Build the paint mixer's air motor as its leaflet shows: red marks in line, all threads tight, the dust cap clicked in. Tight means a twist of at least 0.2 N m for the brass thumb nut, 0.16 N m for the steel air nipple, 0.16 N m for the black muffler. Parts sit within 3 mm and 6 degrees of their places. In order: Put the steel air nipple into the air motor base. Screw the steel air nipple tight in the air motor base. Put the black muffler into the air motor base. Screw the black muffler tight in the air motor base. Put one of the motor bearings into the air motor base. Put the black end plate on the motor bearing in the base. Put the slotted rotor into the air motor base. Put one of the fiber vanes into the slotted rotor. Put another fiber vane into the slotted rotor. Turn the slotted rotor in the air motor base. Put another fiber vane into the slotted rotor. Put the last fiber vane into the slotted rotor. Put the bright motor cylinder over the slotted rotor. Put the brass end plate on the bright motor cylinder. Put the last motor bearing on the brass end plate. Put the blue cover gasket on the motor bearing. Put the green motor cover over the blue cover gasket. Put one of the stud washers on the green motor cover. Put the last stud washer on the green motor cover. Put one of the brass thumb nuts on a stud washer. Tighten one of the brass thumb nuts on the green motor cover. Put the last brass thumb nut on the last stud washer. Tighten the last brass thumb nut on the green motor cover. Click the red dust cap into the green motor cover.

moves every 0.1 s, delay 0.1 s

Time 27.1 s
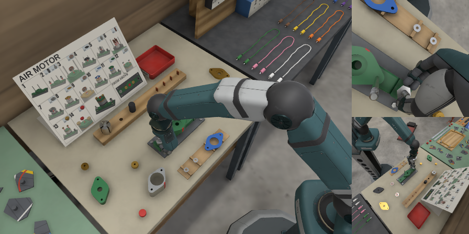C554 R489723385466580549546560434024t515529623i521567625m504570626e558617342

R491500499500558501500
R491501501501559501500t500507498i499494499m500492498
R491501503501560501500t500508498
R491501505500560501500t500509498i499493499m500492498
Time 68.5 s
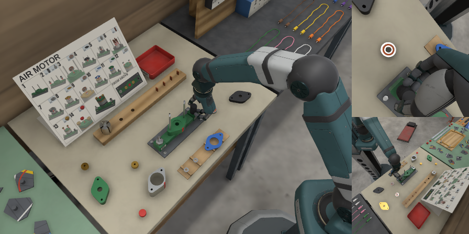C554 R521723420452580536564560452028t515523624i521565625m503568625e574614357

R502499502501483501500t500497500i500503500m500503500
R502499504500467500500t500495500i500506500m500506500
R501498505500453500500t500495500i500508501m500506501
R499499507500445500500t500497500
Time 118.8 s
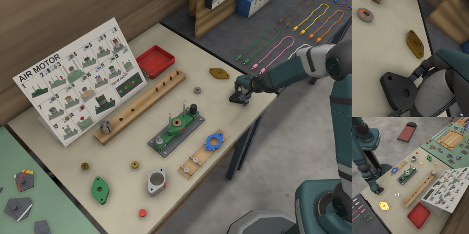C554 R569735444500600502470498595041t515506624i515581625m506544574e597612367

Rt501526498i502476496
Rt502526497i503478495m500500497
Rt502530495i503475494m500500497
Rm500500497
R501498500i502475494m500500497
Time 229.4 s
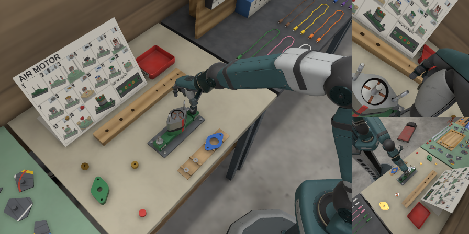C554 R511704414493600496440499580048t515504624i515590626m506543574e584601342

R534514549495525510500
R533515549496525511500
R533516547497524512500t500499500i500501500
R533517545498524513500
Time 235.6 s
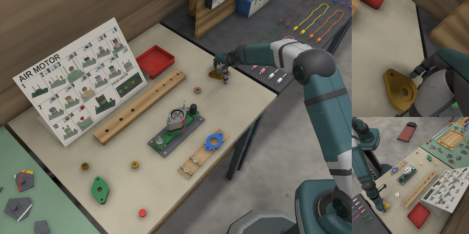C554 R551736476497600501469498595060t513493624i515593626m506543574e589632382

R501500500498511508500t502508501
Rt502508501
Ri500496500
R500501500501500500500t501506500
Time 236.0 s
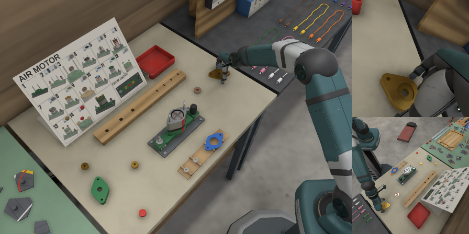C554 R551735476485599499485499599053t514498624i515589626m506543574e589632382

Rt501506500i500496500
Rt501506500i500496500
R500501501t500507501i500496500
Ri500496500
Rt500507501i500501500
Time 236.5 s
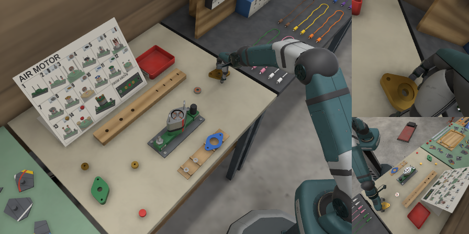C554 R551735476485599499485498599046t515503624i515584626m506543574e589632382

Rt500505500
Rt500504500
hold
Rt500504500
hold
Rt500505500
hold
Rt500505500
hold
Rt500504500i500497500
Rt501508500i501492500m500500498
Rt500513500i501488499m500500497
Rt500514500i501488499m500500497
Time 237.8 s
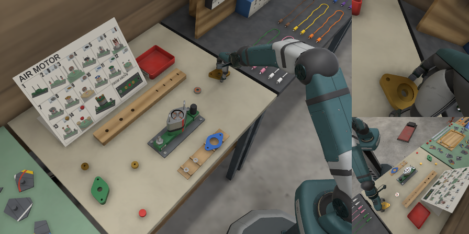C554 R551735476485599499485498599039t515509624i515582626m506544573e590632382

Rt500515499i501487498m500500497
R500502501501499499500m500500497
R499502501502494496500t501515498m500500497
R499502500502489492500m500500497
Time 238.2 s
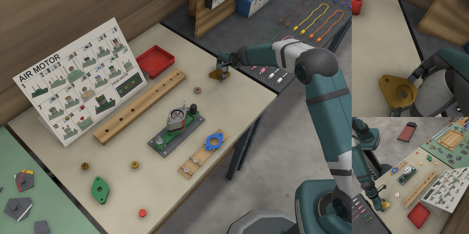C554 R551735476487599500482498598035t516511625i515578625m506544569e589632382

R499501500503486490500m500500497
R499500501503487491500
R499500500503491494500t497514499i501487499m500500497
hold
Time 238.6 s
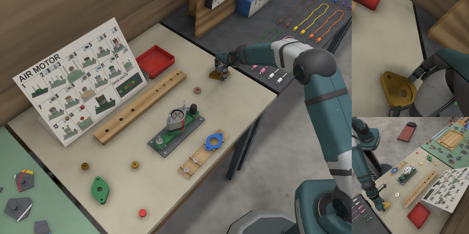C554 R551735476498600501468498595034t517512624i515579625m506544566e589632382

hold
Rm500501498
R500500501t499516498i502483497
R500494500t499525496i503475495m500501499
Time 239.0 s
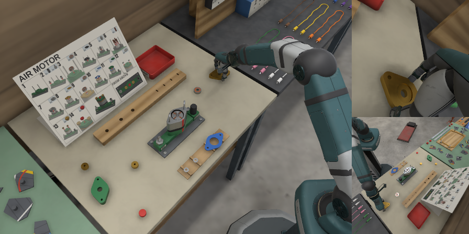C554 R551735476499600502466498594034t516512624i515579626m506544564e589632382

R500488500t500526495i503473494
R500488500t501528494i503472493
hold
R500498500
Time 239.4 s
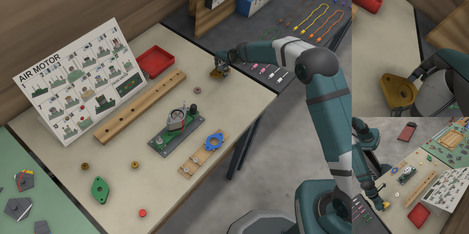C554 R551732476499600502466498594034t514513624i516579625m506545563e589630381

hold
R500499500
R500504500
R500510501t502521497i501479496
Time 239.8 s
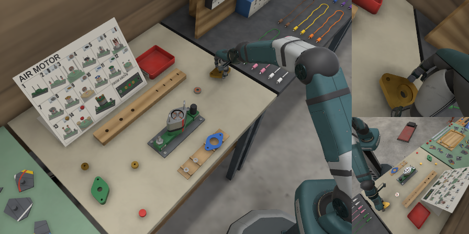C554 R551732476499600502466498594034t514513624i516579625m506545563e589630381

R500509501t500507499i500493499
Rt500499500i500501500
Rt500497500i501503500
Rt500495500i501505500
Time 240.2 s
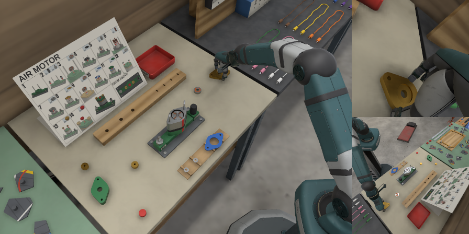C554 R551735477499600502466498594036t515511624i516580625m506545563e589632382

Rt500494500i500507500m500499505
Rt500496500m500498507
Rt501499500i499503500m500499509
Ri499500500
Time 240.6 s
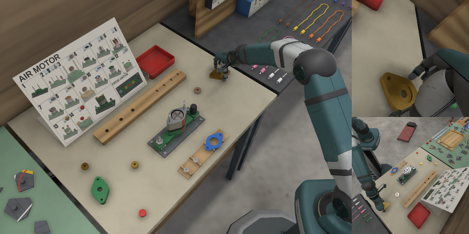C554 R551735477499600502466498594044t514506624i516587625m506543568e589632382

R500502500m500501504
R500503500t500506500i500495500m500500503
Rm500500502
Ri500495500m500500501
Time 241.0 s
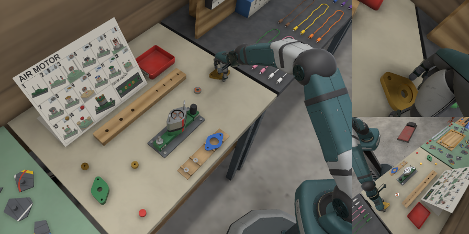C554 R551735477499600502466498594042t515507624i515585625m506543574e589632382

R500502500t500505500i500495500
Rt500505500i500495500
Ri499500500
Rt500505500i500501500
hold
R500501500t500501500i500499500
R500496501t501510500i501489499m500500498
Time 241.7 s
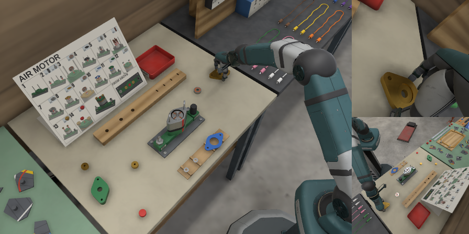C554 R551735476499600502466498594037t515510624i515582626m506543574e589632382

R500490501t501520498i502479497m500500497
R500490501t502528495i503474494m500500497
Rt502525495i502478495m500500497
Rt501519495i501485496m500500497
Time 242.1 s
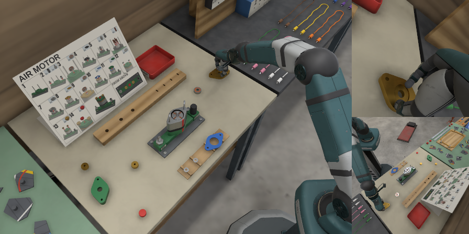C554 R551732477499600502466498594007t516530622i517560622m506544571e589631381

Rt501512497i501490498m500500497
Rt498491505i497509505m500500504
Rt498474505i497527505
Rt499467504i498533504
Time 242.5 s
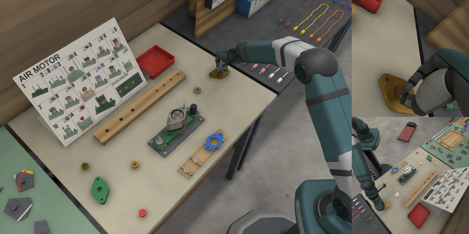C554 R551732477499600502466498594000t516536622i517557623m506543571e589631381

hold
Rt500485500i500512500
Rt500495500
hold
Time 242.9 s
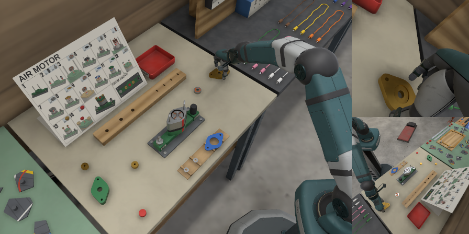C554 R551732477499600502466498594043t515507624i515586625m506544574e589631381

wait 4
R500502501499501501500t500498500i500502500
R500504502499502501500i500503500
R500507501
R499508500500501501500i500501500
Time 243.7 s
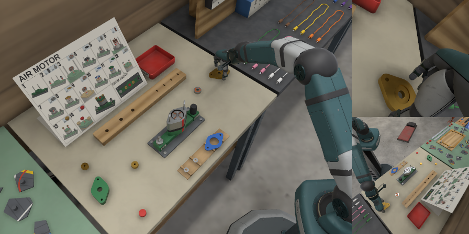C554 R551733477499600501467498594046t515505625i515588626m506544574e589632382

R499506499
R500503499
R501502499
hold
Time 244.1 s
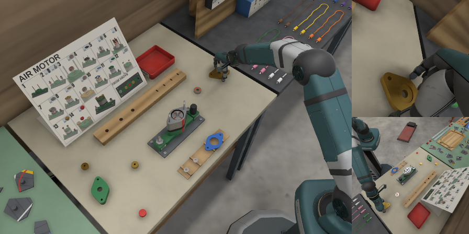C554 R550735477498600502468498595047t515505625i515589626m506544574e589633382

hold
R501503500
R502503500
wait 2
Rt498499500
hold
Rt497499500
R501502500t497499499
R501501499
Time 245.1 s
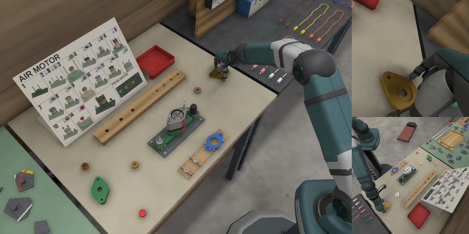C554 R551735477498600501468498595047t517505625i515589626m506544574e589633382

Rt497499499
R500500500
hold
Rt500507501i500496500
Rt501507501
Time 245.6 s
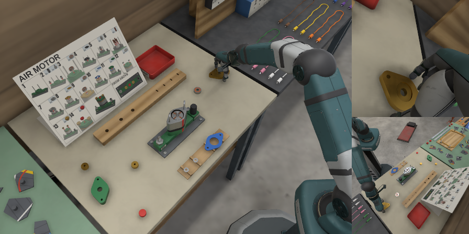C554 R551735477498600501468498595048t514504624i515589626m506544574e589633382

Ri500496500
Rt501505500i500496500
Ri500496500
Ri500496500
Rt500504500i500495500
Ri500499500
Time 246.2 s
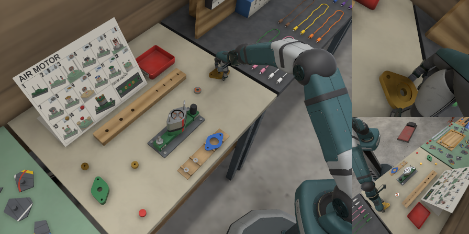C554 R551735477498600501468498595037t515511624i515582626m506544574e589633382

Rt500504500i500501500
Ri501496500
Rt501513499i501485498m500500498
Rt502523497i502475496m500500497
R500500500t502526495i502473494m500500497
R500494500t502529494i503474494m500500497
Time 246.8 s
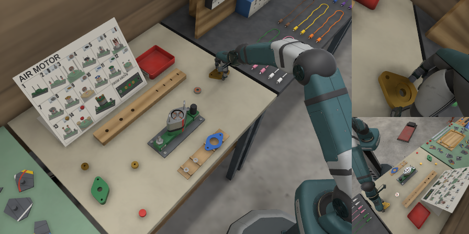C554 R551735477498600501468498595033t515513624i515578625m506544572e589633382

R500488501i503474494m500500497
R500488501m500500497
R500493501m500500497
Rt502515496i502487496m500500497
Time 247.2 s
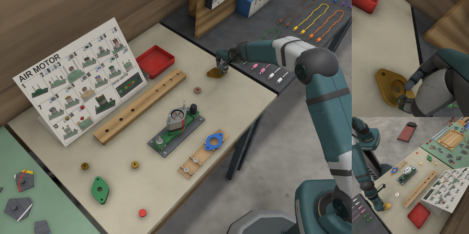C554 R551732477498600502468498595000t516537620i517555620m506544568e589631381

Rt501510498i501491498m500500497
Rt498489506i497511506m500500508
Rt498473505i497527505m500500506
Rt499464504i498536504
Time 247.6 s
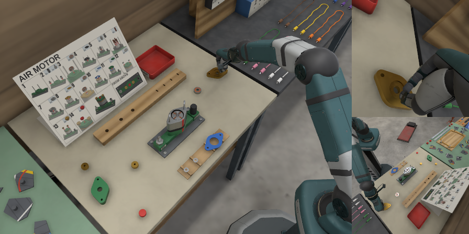C554 R551732478498600502468498595000t516537622i516556623m507543569e589631381

Rm500500502
Rm500500502
hold
hold
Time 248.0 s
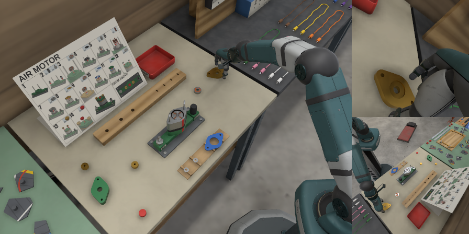C554 R551732478498600502468498595045t515506625i515588626m507543573e589631381

hold
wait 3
R497501500499500500500
R494502501498500500500t500501500
R493503502498500500500t500505500i500495500m500500499
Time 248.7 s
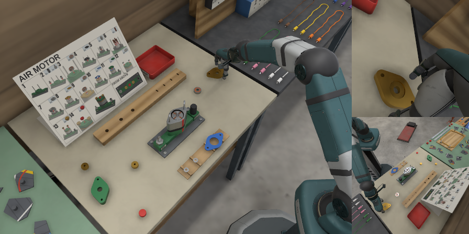C554 R551732478498600501468498595047t515504625i515589626m507543574e589631381

R494504502498500500500t500501500i500499500m500500501
R496507501
R498508501i500502500
R499506500
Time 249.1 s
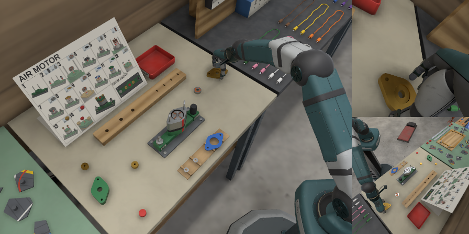C554 R548734478498600498468501595044t515506625i515587626m507543574e588634383

R500503499
hold
hold
hold
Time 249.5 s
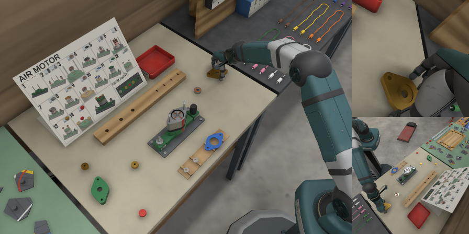C554 R548735478498600499468501595043t515507625i515587626m507543575e588635383

Rt500504500i500496500
hold
Ri500496500
Rt500504500i500496500
Ri500495500
Rt499503500
Rt499498500i500495500
Rt500498500i500495500
Ri500495500
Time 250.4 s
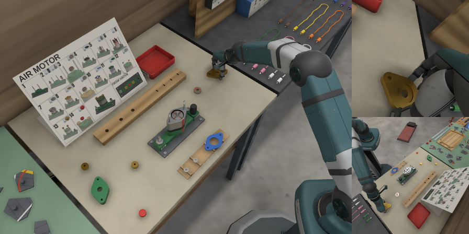C554 R548735478498600499468501595038t515509625i515581626m507543575e588635383

Rt501503500i501497500m500500499
Rt500509499i501492499m500500497
Rt501515499i502487499
Ri501486498m500500497
Rt501515499i501484498m500500497
Rm500500497
Rt501515498m500500497
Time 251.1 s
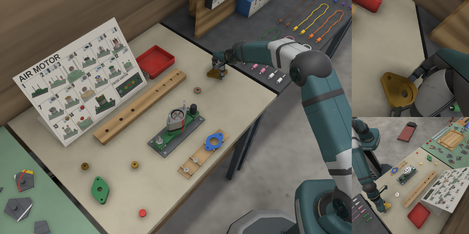C554 R548735478498600499468501595034t515512624i515579625m507544571e588635383

Rm500500497
R500501500t501512499i501488499m500500497
R500502500t501509499i501490499m500500497
R500503500t501507499i501492499m500500497
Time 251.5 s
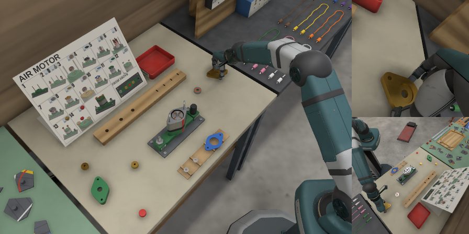C554 R548735478498600499468500595034t515512624i515579625m507544566e588635383

Rt501506500i501493500m500501498
Rt501506500i501494500
Rt501506500i501495500m500501501
Rt500506500m500500502
R500502499t501511499i501490499m500499503
R500501499t501519498i501482497m500500501
R500497499t501526496i502476495m500500499
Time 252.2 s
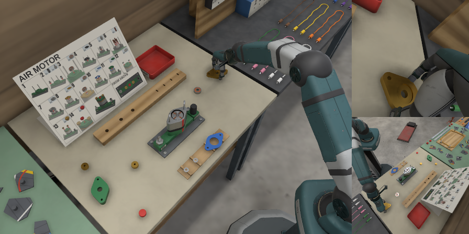C554 R548735478498600499468500595035t515511624i515579625m507544566e588635383

R500492500t502525496i503475495m500501498
R500489501t502525496m500500497
R500491501i503475495
R500495500m500500498
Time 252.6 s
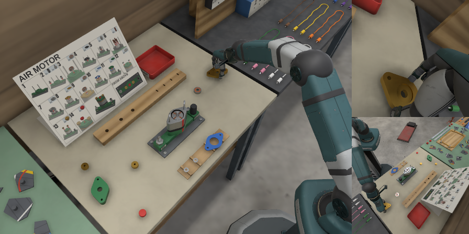C554 R548733478498600498468501595034t515513625i516579625m507545565e588634382

hold
hold
hold
R496490493500498500500
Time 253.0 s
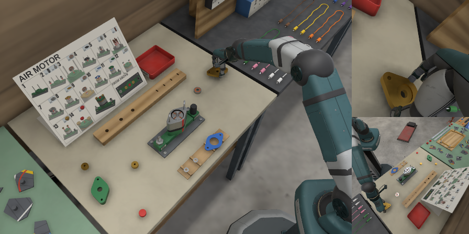C554 R548732478498600498468501595034t515512625i515578625m507545563e588633382

R491481485501497499500
R485474474501495499500
R481473466501494499500
R477472460501492500500
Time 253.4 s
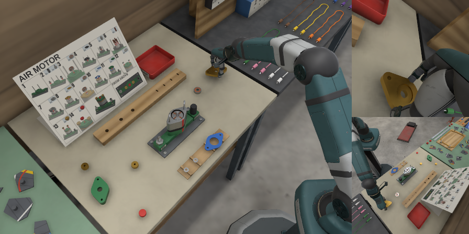C554 R545727472499600499464500593034t515512625i515578625m507545563e587627378

R474472457501492500500
R474473457501492500500
R475474459501491499500
R474474460501491499500
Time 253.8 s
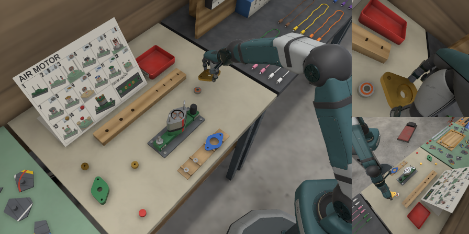C554 R536716456499600502454498589034t516512625i515578625m507545563e586615366

R473472460501491499500
R474471458501491500500
R475470457501491500500
R475470456501490500500
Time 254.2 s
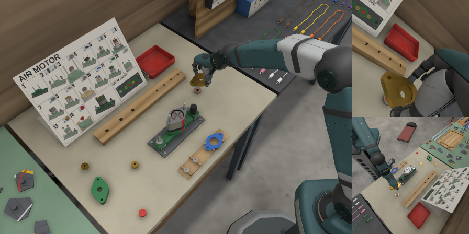C554 R526705440499600504443497582034t516512625i515578625m507545563e586606354

R475472456501490499500
R474475455501490500500
R473479454501489500500
R473484454501489500500
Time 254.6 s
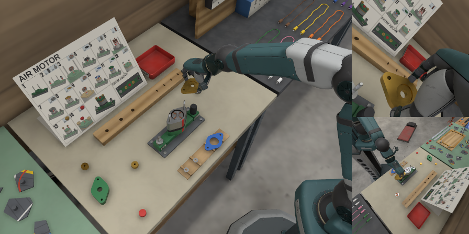C554 R516694423499600506432495573034t516512625i515578625m507545563e589600342

R475488457501490500500
R481494467500492500500
R486498478500494500500
R491503487
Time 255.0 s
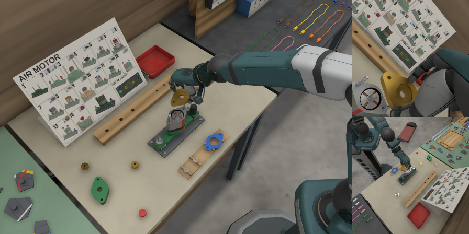C554 R507689407498600508423494563034t516512625i515578625m507545563e590597335

R494506492500498500500
R496509496
R498510498
R499507500
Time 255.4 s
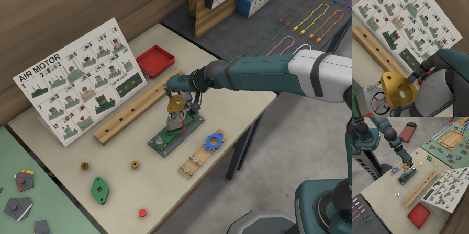C554 R504692403498600508420494560034t516512625i515578625m507545563e588597334

hold
hold
hold
R500500499500499500500
R500501499501498499500
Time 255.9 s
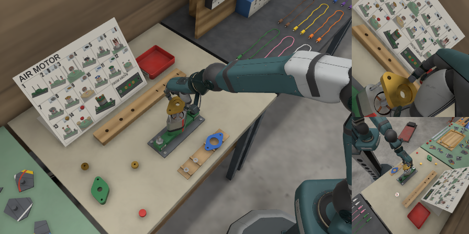C554 R504694403498600508420494560034t516512625i515578625m507545563e588598335

R500503499
R500504499
R500505500
R500505500
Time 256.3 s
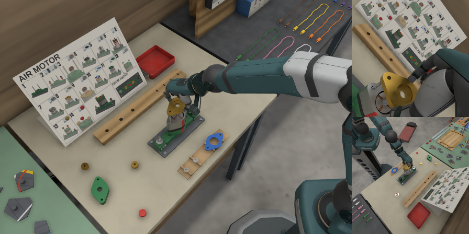C554 R504695403499600508419494559034t516512625i515578625m507545563e587598335

R500505501
R500505501
hold
R501501500
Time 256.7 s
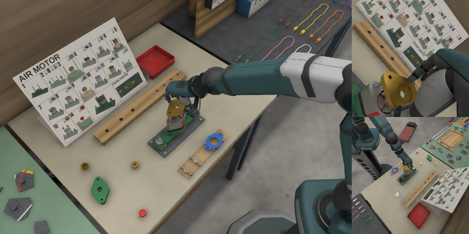C554 R504697403499600509419494559034t516512625i515578625m507545563e586599336

hold
hold
R501501499501499500500
R502504499502499501500
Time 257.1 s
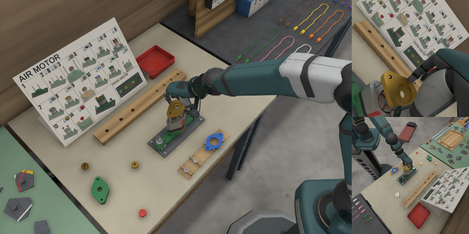C554 R504698403499600509419494559034t516512625i515578625m507545563e586599336

R502504499
R501504499
R500503498
R500503498
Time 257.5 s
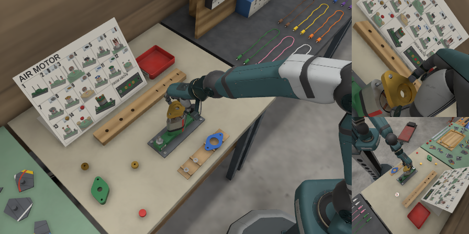C554 R504700403498599510419492558034t516513625i515579626m507545563e586599337

R500502498
R500503498
hold
hold
R500501499
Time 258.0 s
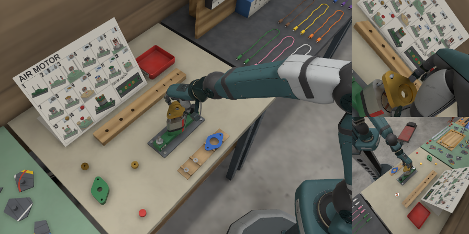C554 R504700403498599510419492558034t515513625i515579625m507545563e585599337

R500499499500499499500
R501496499
R501493499
hold
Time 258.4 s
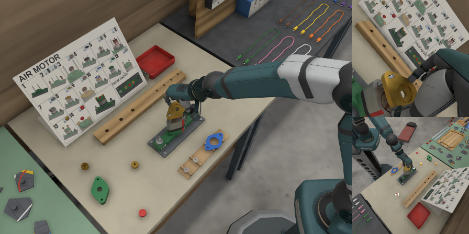C554 R504700402499599510418493557033t516513625i515579626m507545563e585599337

R501498499
hold
R501500499
R501502499
R501503499
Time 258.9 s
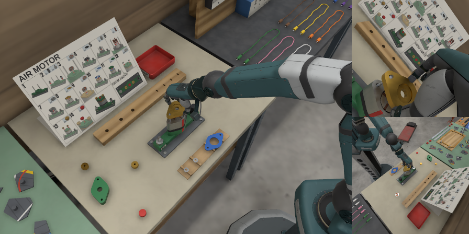C554 R504699402498599510418493557033t516513625i515579626m507545563e586599336

R501503499
R501503499
hold
hold
